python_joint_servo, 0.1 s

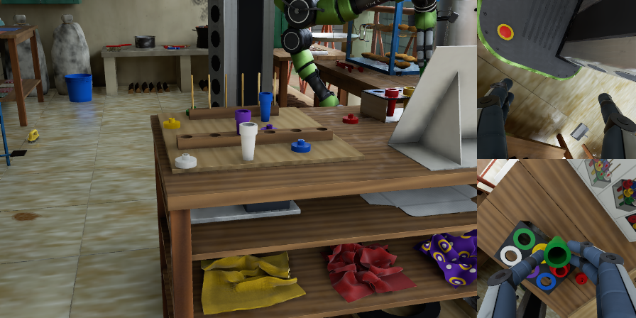R joints -23 46 66 41 -105 94, 655 96 984, 13 6 -99, 49 -87 1, 32, tips 0 -25 145, 12 24 146, -12 23 146. L joints 21 -19 60 -1 -105 -1, 37 207 525, -38 -14 -91, -86 -31 41, 126, tips 0 75 145, 12 -74 147, -12 -74 146. Torso joints 608. Base. Camera 1486 -1169 1179, -76 55 -33, 58 81 1
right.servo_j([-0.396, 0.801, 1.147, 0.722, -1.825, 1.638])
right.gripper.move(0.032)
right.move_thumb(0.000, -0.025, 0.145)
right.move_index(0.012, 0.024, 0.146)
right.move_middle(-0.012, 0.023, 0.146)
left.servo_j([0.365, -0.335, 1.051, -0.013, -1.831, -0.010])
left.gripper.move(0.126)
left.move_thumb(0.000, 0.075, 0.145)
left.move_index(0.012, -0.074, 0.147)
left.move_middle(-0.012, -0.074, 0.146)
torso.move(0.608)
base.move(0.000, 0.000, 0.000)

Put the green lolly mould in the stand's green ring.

right.servo_j([-0.499, 0.847, 1.036, 0.721, -1.790, 1.618])
right.gripper.move(0.017)
right.move_thumb(0.000, -0.016, 0.143)
right.move_index(0.012, 0.017, 0.144)
right.move_middle(-0.012, 0.017, 0.145)
left.servo_j([0.367, -0.335, 1.051, -0.014, -1.831, -0.012])
